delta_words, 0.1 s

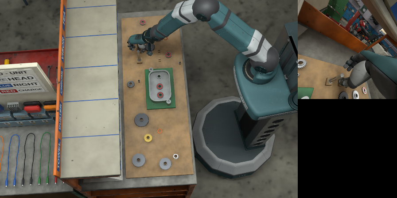R -130 1676 947, 0 100 0, -91 0 41, 34, tips 15 23 125, 23 71 126, 6 71 126. Camera 1827, -4 93 37, 100 4 0

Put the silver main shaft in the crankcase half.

R down 7t500500500i500500500m500499499
